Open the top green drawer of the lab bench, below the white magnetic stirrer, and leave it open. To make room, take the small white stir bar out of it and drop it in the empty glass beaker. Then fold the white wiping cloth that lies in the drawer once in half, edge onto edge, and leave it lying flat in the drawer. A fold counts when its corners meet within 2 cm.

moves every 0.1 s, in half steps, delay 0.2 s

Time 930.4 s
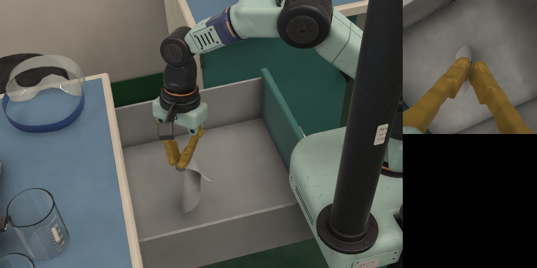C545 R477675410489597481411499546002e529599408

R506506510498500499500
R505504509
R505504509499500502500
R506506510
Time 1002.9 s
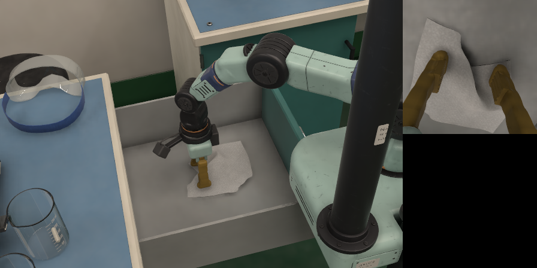C545 R484718440499600500475500597052e520628422

R500500500
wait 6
R502502501
hold
hold
R500502500
R500504500
R500504500500498500506
R498502499500494500500
R499504497498492499512
R499504497498492499500
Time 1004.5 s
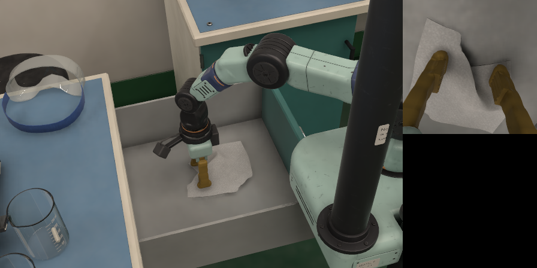C545 R484718440499600500475500597052e520628422

R499504497500492500518
R497504496500492500500
R497502496500492500524
R499502497500492500500
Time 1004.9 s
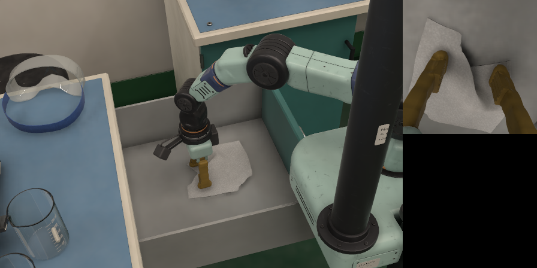C545 R483718439499600500469500595052e520629422

R499502497500492500506
R499502497498492499500
R499502497498492499507
R501502498500494500500
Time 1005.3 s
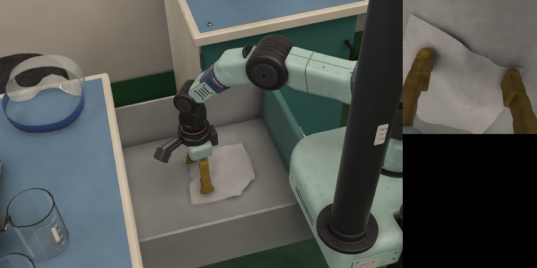C545 R483718439499600500464500593082e520629421

R501502498499494502505
R501502498499492502500
R498502499500494500505
R498502499500494500500
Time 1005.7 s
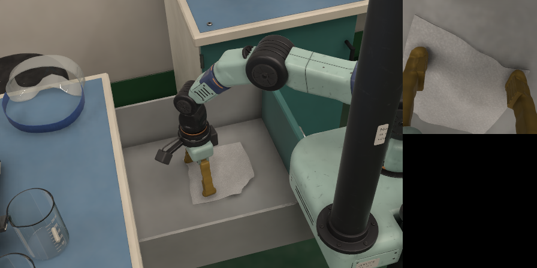C545 R483719438499600499459501591094e520629421

R500502500500494500500
hold
hold
hold
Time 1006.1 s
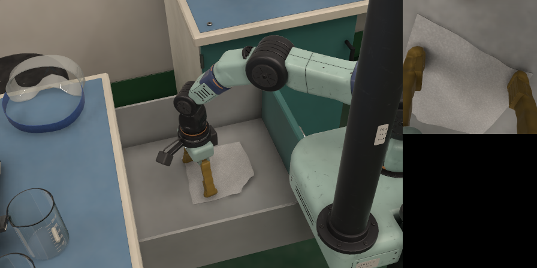C545 R483719438499600499455500589099e520629421

R501488498
R504474497
R505466498500502500500
R509464500
R516466503498504499500
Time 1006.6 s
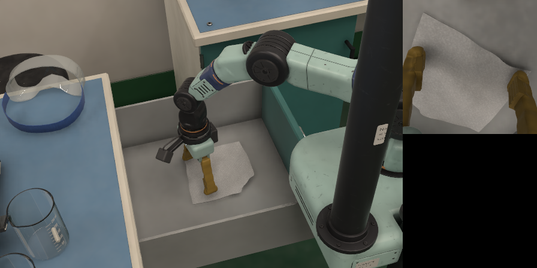C545 R483716438499600499455500589099e520626421

R523466507498506499500
R526466510500506500500
R528466511501506498500
R529468509501506498500
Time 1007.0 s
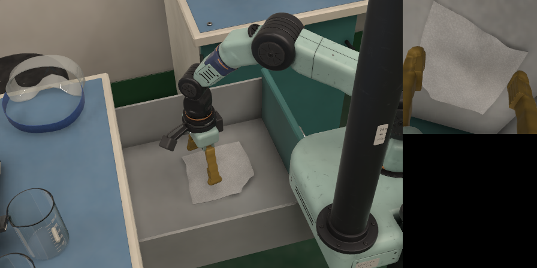C545 R487708439499600499458501591099e522618421

R530468507501506498500
R531466506500506500500
R531464506498508499500
R534466507498508499500
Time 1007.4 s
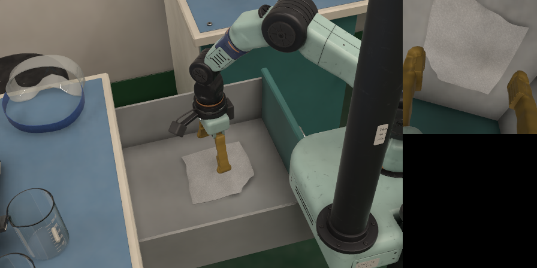C545 R493701441499600500462500593099e526610421

R536466508501508498500
R536464508501506498500
R534464507499506497500
R527464508498506499500
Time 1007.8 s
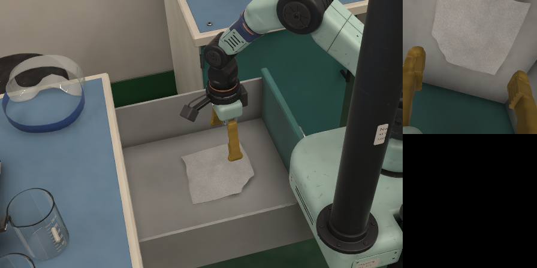C545 R500694442498600499468500595099e532602421

R523466509501506498500
R513478506501504498500
hold
R500500500
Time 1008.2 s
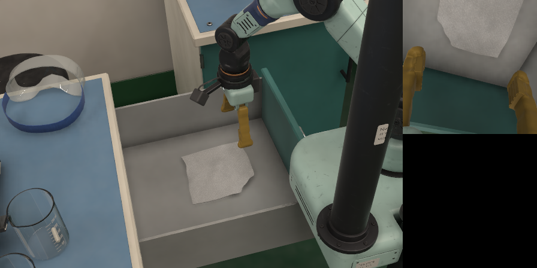C545 R505686444499600500472500596099e538596420

hold
hold
R492516498500502500500
R485532495
R482540496500502500500
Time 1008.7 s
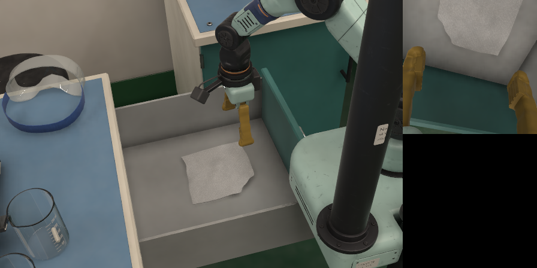C545 R505686444499600499472501596099e538596420

R483538499
R483538499
R481538498
R481538498500502500500
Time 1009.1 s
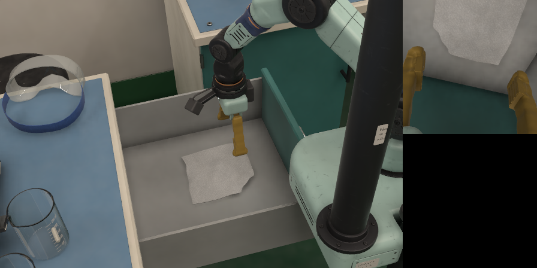C545 R502693443500600499473501596099e534601422

R481538498
R483538499501502503500
R486538498501502503500
R488536497
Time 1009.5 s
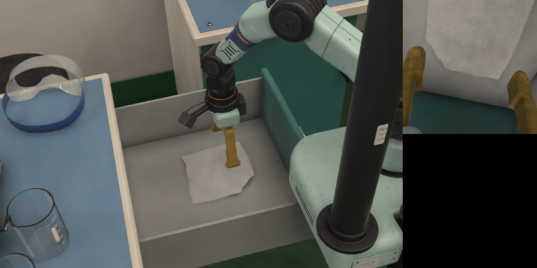C545 R498702443500600499474501597099e529608423

R490536498
R494534499
R496532500
R496530500
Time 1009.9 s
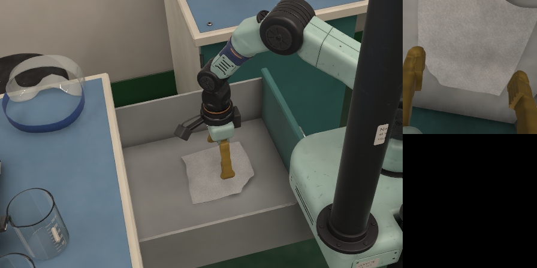C545 R495710442499600499475500597099e526614424

R496526500
R497516501
hold
hold
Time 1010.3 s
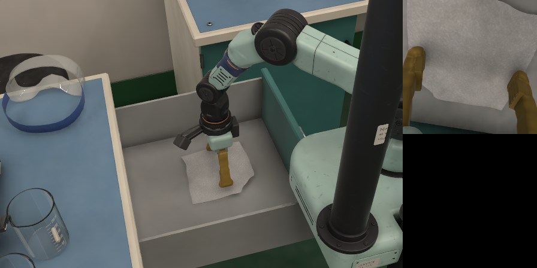C545 R494716442499600499475500597099e524620425

hold
R500500500
R500504500
R500506500
R498506499
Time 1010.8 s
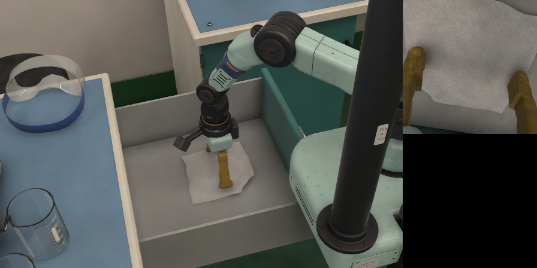C545 R494717442499600499475500597099e524620425

R498506499
R501504498
R503504499
hold
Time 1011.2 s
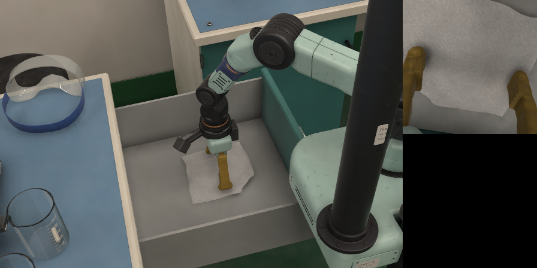C545 R494718442499600499475500597099e523621425

R500504500
R500504500
hold
R500500500
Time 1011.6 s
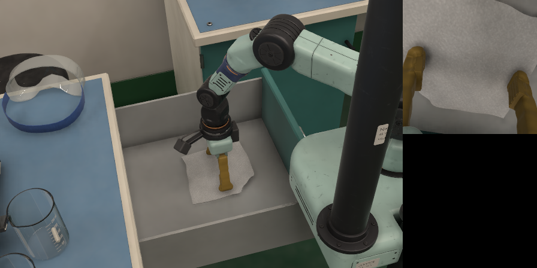C545 R494719442499600500475500597099e523622425

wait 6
R496502500
R494504499
hold
hold
